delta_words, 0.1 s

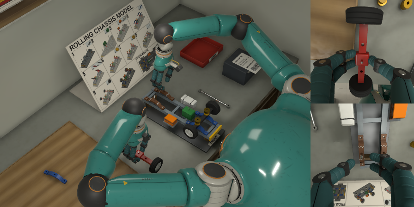R 19 1182 1181, 0 100 0, -62 0 -79, 28, tips 0 -23 146, 12 22 147, -12 22 147. L -71 1223 879, 2 100 3, 61 -3 79, 22, tips 0 19 144, 12 -20 146, -12 -20 146. Base. Camera 1315, -1 74 67, 100 1 0

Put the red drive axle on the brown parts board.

R right 0 tipaway 0 close 1t500500500i500500500m500500500 L left 1 down 27 near 1 tipaway 1 cw 4 tipright 1 close 14t500477489i500519493m500520493 B500500500
